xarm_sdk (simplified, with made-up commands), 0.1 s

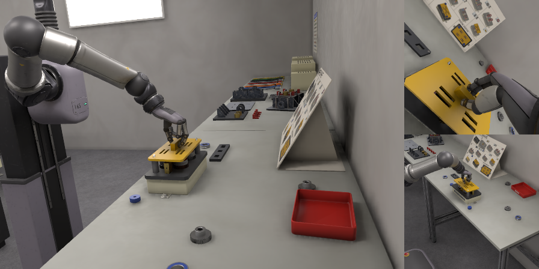R 512 -123 114, 0 0 -100, 100 -2 0, 9, tips 12 27 104, 20 48 105, 5 48 106, -8 34 51. Base. Camera 845 -1004 380, -27 93 -25, 96 26 -8
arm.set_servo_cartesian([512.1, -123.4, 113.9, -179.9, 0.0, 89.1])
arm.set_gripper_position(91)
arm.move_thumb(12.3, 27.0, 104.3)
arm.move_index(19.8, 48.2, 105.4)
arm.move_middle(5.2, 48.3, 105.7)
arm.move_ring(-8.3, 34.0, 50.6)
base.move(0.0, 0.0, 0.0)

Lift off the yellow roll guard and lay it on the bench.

arm.set_servo_cartesian([512.0, -124.0, 120.2, -179.9, 0.0, 89.1])
arm.set_gripper_position(0)
arm.move_thumb(14.6, 47.7, 96.2)
arm.move_index(17.7, 38.6, 101.8)
arm.move_middle(4.5, 37.8, 100.3)
arm.move_ring(-8.3, 34.0, 49.6)
base.move(-0.1, 0.0, 0.0)
